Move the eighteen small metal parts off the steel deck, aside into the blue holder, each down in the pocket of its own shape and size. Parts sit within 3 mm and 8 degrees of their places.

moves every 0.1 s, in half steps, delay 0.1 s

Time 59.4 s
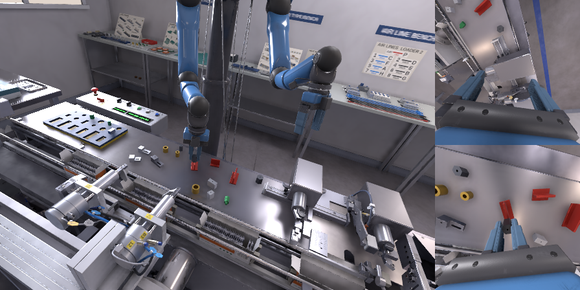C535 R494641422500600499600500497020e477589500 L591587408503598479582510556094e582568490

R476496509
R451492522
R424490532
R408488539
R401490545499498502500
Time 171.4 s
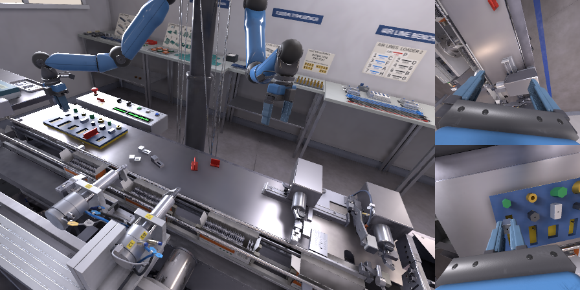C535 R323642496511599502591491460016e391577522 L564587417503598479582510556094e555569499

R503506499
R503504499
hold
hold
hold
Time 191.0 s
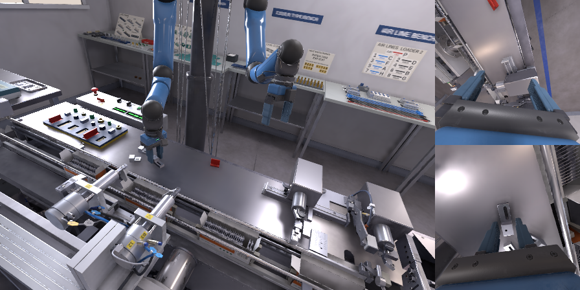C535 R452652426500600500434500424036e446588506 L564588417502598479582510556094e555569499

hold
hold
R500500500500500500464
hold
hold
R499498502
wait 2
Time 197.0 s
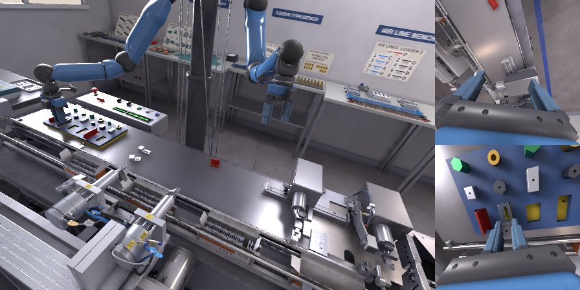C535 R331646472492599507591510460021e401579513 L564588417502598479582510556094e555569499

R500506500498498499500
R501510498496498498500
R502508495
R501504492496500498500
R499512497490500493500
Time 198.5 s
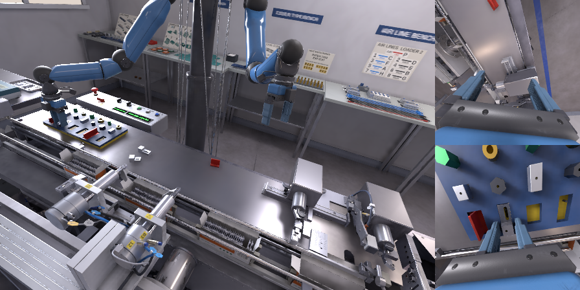C535 R331650471501600498592499461035e398578514 L564588417502598479582510556094e555569499

R502480501
R509466500
R532470492
R559480487500502500500
R585490481500506500500
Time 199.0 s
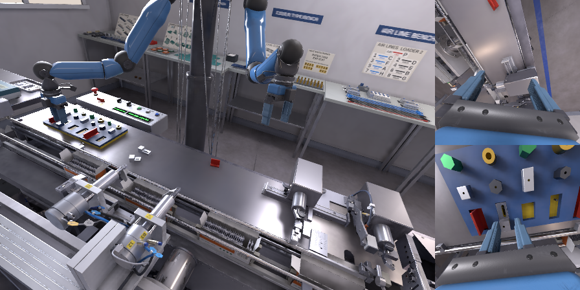C535 R334645470500600498592499460032e401580515 L564588417503598479582510556094e555568499

R601494480501510498500
R607496478501516498500
R605496477501520498500
R604498479501522498500
R601500480501524498500
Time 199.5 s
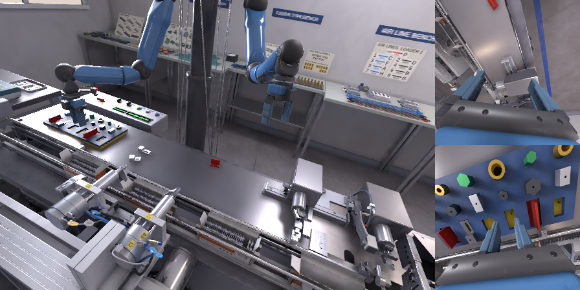C535 R360642464500600498587499450032e419589519 L564588417503598479582510556094e555568499

R604500479501526498500
R606500475501526498500
R605500477501526498500
R605498477501526498500
R604498479499524497500
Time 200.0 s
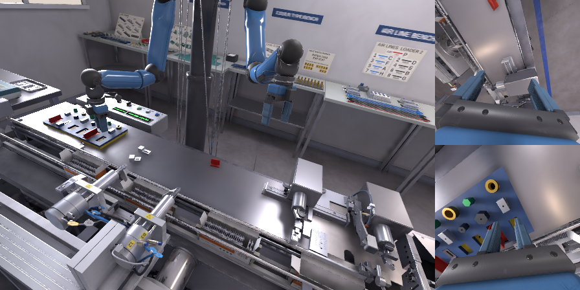C535 R388642458500600499572500431032e432593525 L564588417503598479582510556094e555568499

R601498480499524497500
R603500481501526498500
R605502482501526498500
R606502480501524498500
R606502475500524500500
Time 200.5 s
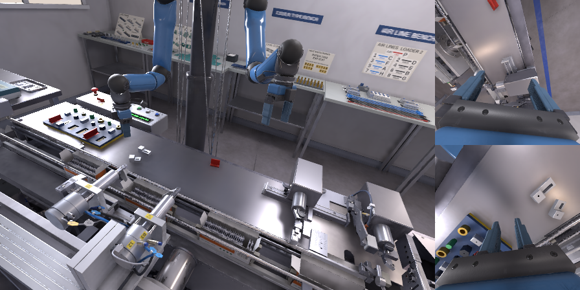C535 R417642452500600500553500415032e439594529 L564588417503598479582510556094e555568499

R605502477498526499500
R604500479499526497500
R604500479501526498500
R607502478501526498500
R607504478501524498500
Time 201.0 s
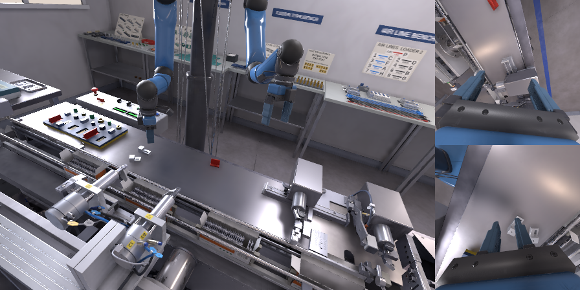C535 R445642446500600500531500405032e443593526 L564588417503598479582510556094e555568499

R605502477499524497500
R602500478498526499500
R605498477500526500500
R605498477501524498500
R605500477499524497500
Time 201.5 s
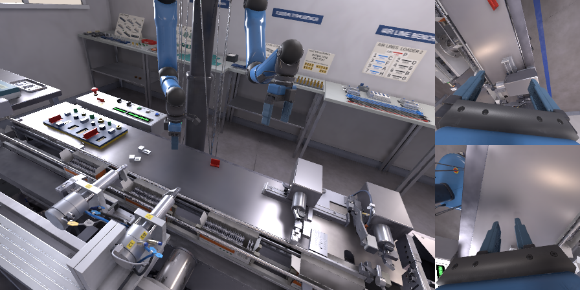C535 R474643440499600500508500400032e450591516 L564588417503598479582510556094e555569499

R605502477498524499500
R605506477500522500500
R602510478501516498500
R598510478499512497500
R583508482
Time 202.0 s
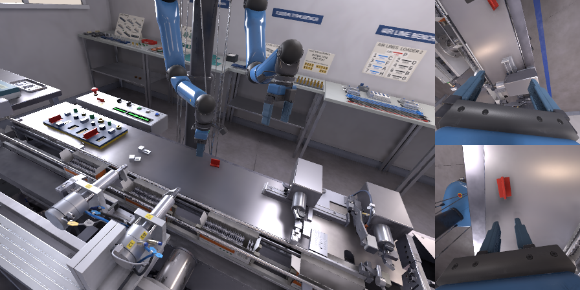C535 R502644434499600500487500401032e464584504 L564588417503598479582510556094e555569499

R563504487498502499500
R536502492
R515500496
R505500498
hold
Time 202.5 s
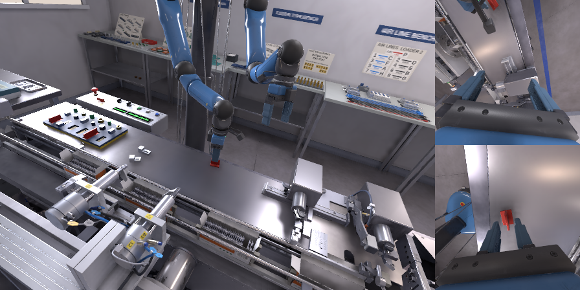C535 R517646431499600500484499401032e473577497 L564588417502598479582510556094e555569499

hold
hold
R499514502502500501487
R499526502
R499528502
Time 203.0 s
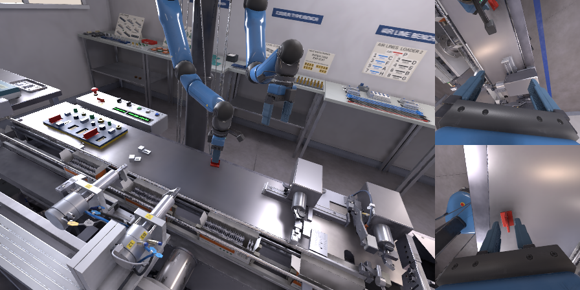C535 R517648431499600500484500401032e473577496 L564588417502598479582510556094e555569499

R500520500
R500510500
hold
hold
hold
R500500500
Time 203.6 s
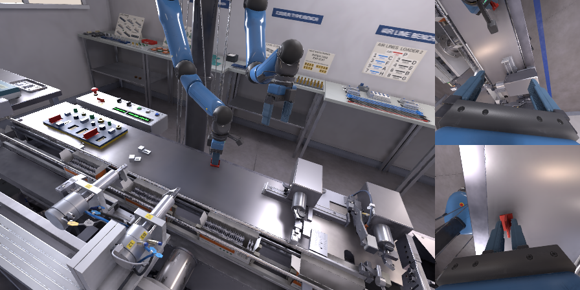C535 R517652431499600500484500401019e474576496 L564588417502598479582510556094e555569499

hold
hold
R500498500500502500481
hold
hold
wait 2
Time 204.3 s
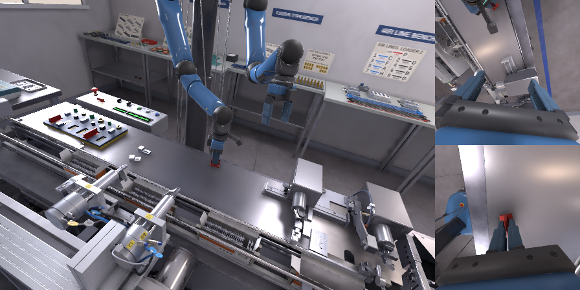C535 R517652431499600500483500401005e474576496 L564588417502598479582510556094e555569499

hold
R500498500
R500484500
R499466502
R498456504
R499456502
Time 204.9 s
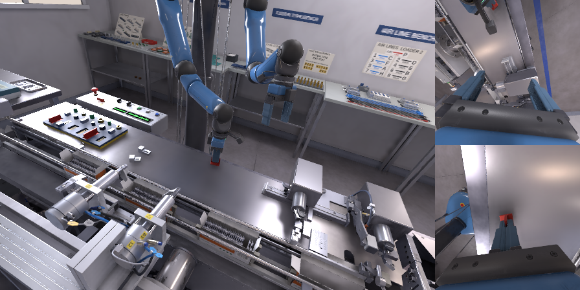C535 R517648431500600500483500401004e473577496 L564588417502598479582510556094e555568499

R499470502
R499484502
hold
hold
hold
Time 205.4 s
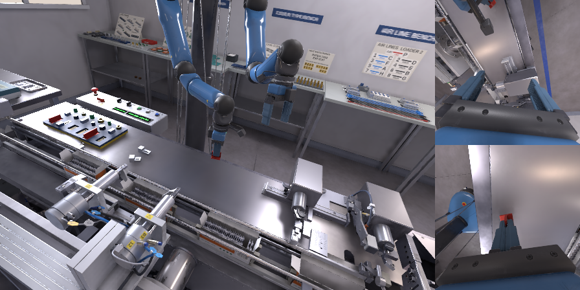C535 R517641431499600500483500401004e473577497 L564588417502598479582510556094e555568499

hold
R474494504
R445490510500498500500
R420488517501494498500
R405484521501490498500
R398484522502484501500
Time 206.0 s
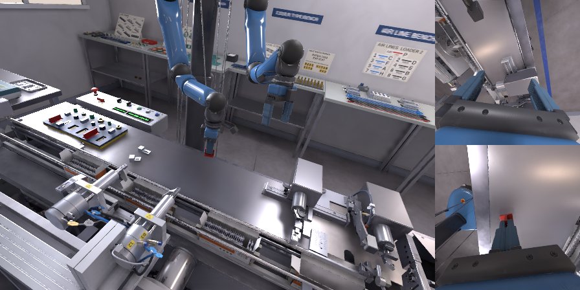C535 R507640433500600500485500401004e466582502 L564588417502598479582510556094e555569499

R396488521502478501500
R395490523502474501500
R395492523502474501500
R395494523502472501500
R394496525503472499500
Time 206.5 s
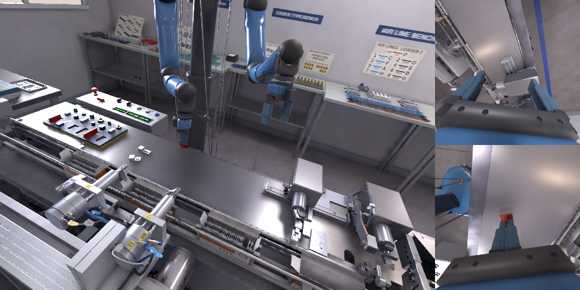C535 R478636439501600501506501400004e452590513 L564588417502598479582510556094e555568499

R394498525503472499500
R393500522502472501500
R396502521502472501500
R400502523501472498500
R399502520501472498500
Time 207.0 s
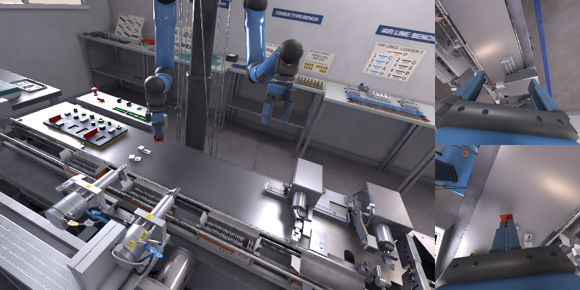C535 R450636446502600503532502405004e444593522 L564588417502598479582510556094e555568499

R395502518501474498500
R397500519501474498500
R398500522499472497500
R395500523499472497500
R393500524499472497500
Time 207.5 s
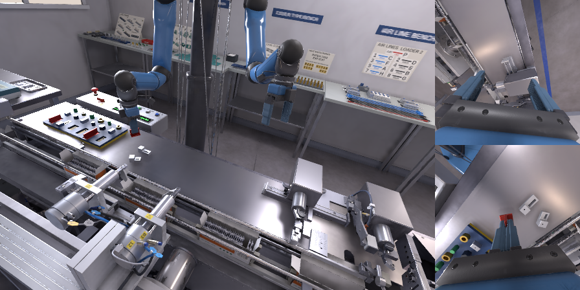C535 R422636452505600504555500417004e439593526 L564588417502598479582510556094e555569499

R393500524498472499500
R395502523498472499500
R396502521498472499500
R392500519498474499500
R392502519497474497500
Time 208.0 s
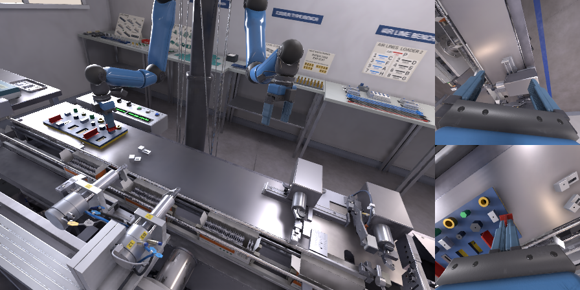C535 R393636459507600503575497434004e431592523 L564588417502598479582510556094e555569499

R394504520496472498500
R392508519496474498500
R392510519496476498500
R395512518497482501500
R402516517497488501500
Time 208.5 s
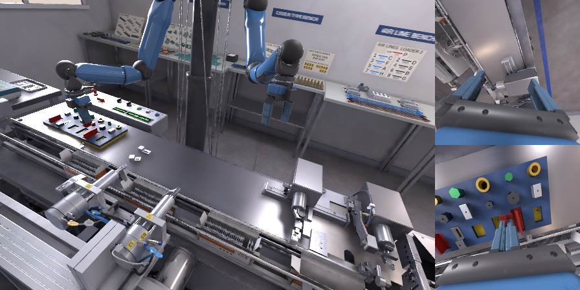C535 R364638464510600502589492454004e417588517 L564588417502598479582510556094e555569499

R424520514499492502500
R447522511
R471518507
R490512502
R497506501
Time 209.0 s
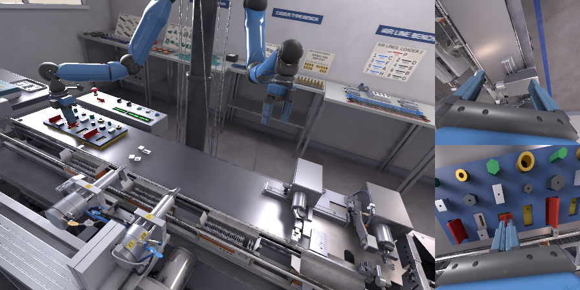C535 R346644468509600502591492460004e405582514 L564588417503598479582510556094e555569499

R500504500
hold
R500500500
hold
hold
R498504504498502499500
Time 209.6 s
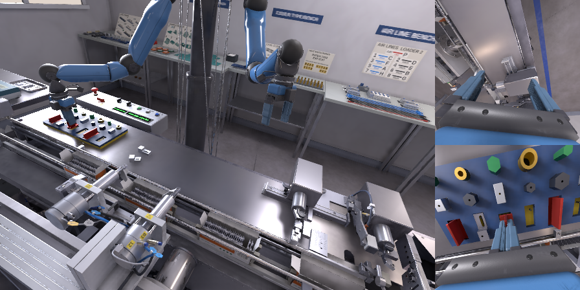C535 R346645468509600501591493460004e405582514 L564588417503598479582510556094e555569499

R498510505
R495508502500502500500
R493504497499502502500
R498510499498500510500
R502516501496500518500
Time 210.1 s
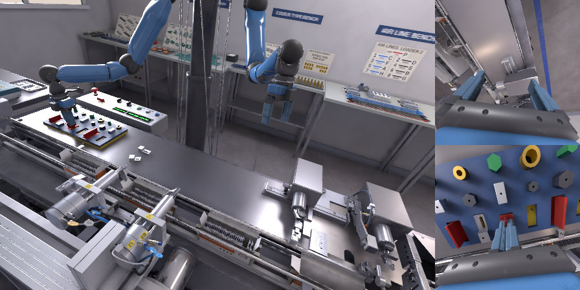C535 R345647468509600501591492459004e404582514 L564588417502598479582510556094e555568499

R502512501498502514500
R500504500499500506500
hold
hold
R500500500498500499532
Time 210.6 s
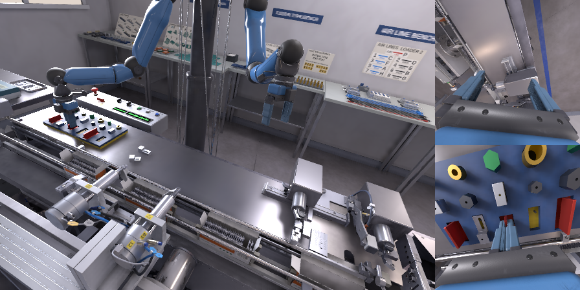C535 R345649468500600499591500459004e409585517 L564588417502598479582510556094e555568499

hold
hold
hold
hold
hold
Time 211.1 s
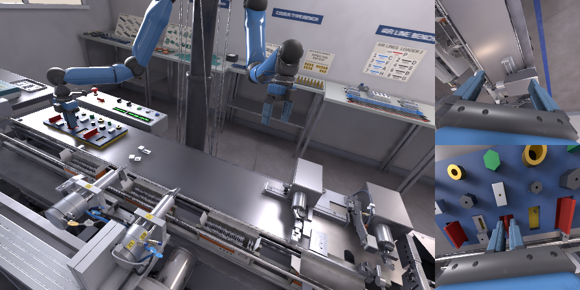C535 R345649468500600498591499459021e409585517 L564588417502598479582510556094e555569499

hold
hold
R500496500
R502478501
R506460501
R527462494500504500500
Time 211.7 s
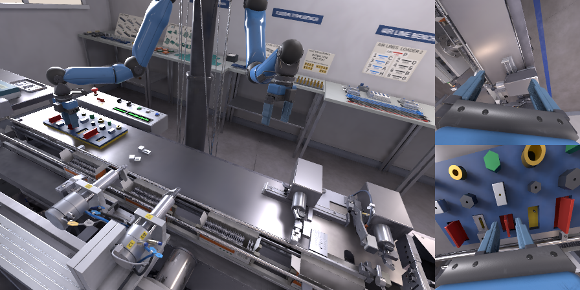C535 R345647468500600498591499459036e410585517 L564588417503598479582510556094e555569499

R551474488500508500500
R570486481501520498500
R579492476501532498500
R576498477501536498500
R570500481501538498500
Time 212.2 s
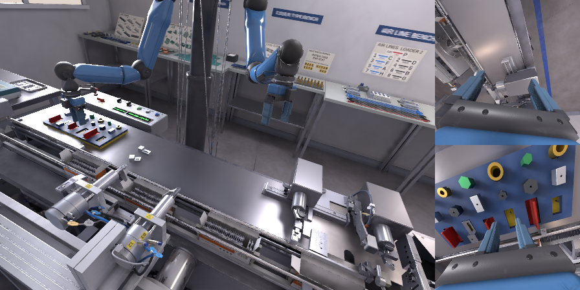C535 R360640464500600499584499446036e418589519 L564588417503598479582510556094e555568499

R566502481501538498500
R564502480500538500500
R564502480500538500500
R564500480499536497500
R565500479499536497500
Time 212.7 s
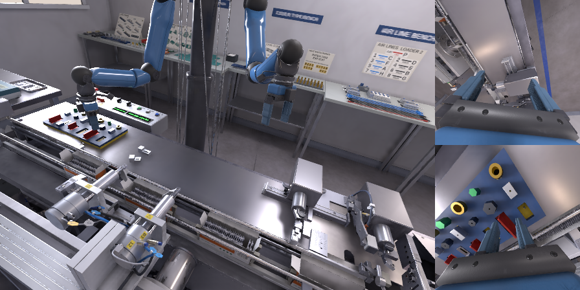C535 R378641459499600499559500420036e427591522 L564588417503598479582510556094e555568499

R565502479500538500500
R565502483500538500500
R565500483499538497500
R565504483499538497500
R566506481500538500500
